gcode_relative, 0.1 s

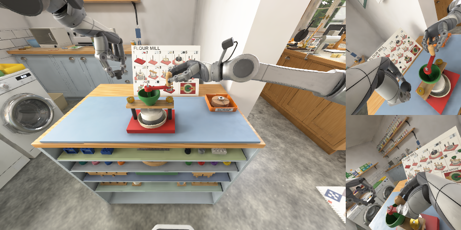R 555 17 220, -22 92 -32, 97 24 -1, 17, tips 15 31 134, 26 63 136, 7 64 135, -12 46 60. L 530 194 251, 0 -1 -100, -92 39 -1, 15, tips 15 -27 134, 17 -69 135, 7 -49 68, -11 -46 60. Camera 140 2 381, 77 1 -63, 2 -100 0

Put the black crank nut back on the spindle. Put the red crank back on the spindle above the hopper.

T1 G91 G1 X0.1 Y-0.3 Z0.0 A0.0 B0.0 C0.0 S1.7
T1 M100 (thumb) 0.0 -1.0 1.0
T2 G91 G1 X1.1 Y-5.8 Z2.7 A0.0 B0.1 C2.6 S0.5
